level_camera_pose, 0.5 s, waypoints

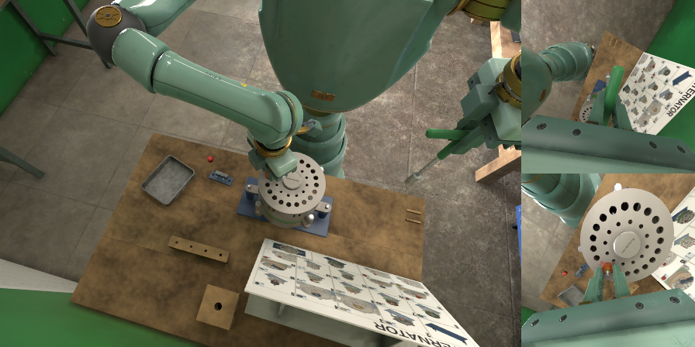R 23 603 278, 0 100 0, 55 0 -84, 18. L 316 403 238, -1 100 0, -5 0 -100, 14. Base. Camera 1574, 0 91 41, 100 0 0
R506651319500600500555500416018 L579601309499600500495500400014 B500500500

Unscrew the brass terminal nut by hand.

R506651319500600500481500402018 L579601310499600500495500400000
